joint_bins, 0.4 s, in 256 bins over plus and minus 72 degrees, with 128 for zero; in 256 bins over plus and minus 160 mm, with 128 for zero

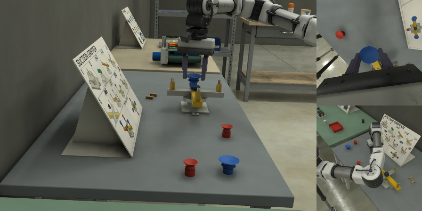R joints 41 100 -83 114 -78 92 -21, 661 135 172, 0 1 -100, 100 9 0, 49. Torso joints 624. Base. Camera 352 1271 452, 34 -89 -31, -93 -36 3

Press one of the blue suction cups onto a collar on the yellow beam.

140 124 129 134 125 129 121 91 129 128 128 128
